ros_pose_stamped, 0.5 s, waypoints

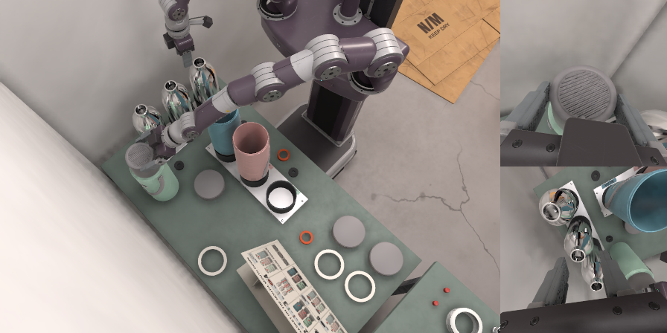R 384 -286 477, 6 -2 -100, 29 96 -1, 46. L 682 -188 343, 70 -43 -57, -52 -86 1, 93. Base. Camera 754 446 1574, -22 -27 -94, -71 70 -4
right_pose: {position: {x: 0.3835, y: -0.2857, z: 0.4768}, orientation: {x: 0.148, y: 0.988, z: -0.008, w: 0.031}}
right_gripper: {position: 0.0455}
left_pose: {position: {x: 0.6824, y: -0.1882, z: 0.3425}, orientation: {x: 0.855, y: -0.237, z: 0.444, w: 0.127}}
left_gripper: {position: 0.0934}
base: {forward: 0.0000, left: 0.0000, turn_left: 0.000}

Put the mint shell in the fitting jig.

right_pose: {position: {x: 0.4221, y: -0.2985, z: 0.4795}, orientation: {x: 0.081, y: 0.987, z: -0.035, w: 0.136}}
left_pose: {position: {x: 0.6680, y: -0.1712, z: 0.3871}, orientation: {x: 0.855, y: -0.237, z: 0.443, w: 0.127}}
left_gripper: {position: 0.0835}
base: {forward: 0.0000, left: -0.0001, turn_left: 0.000}
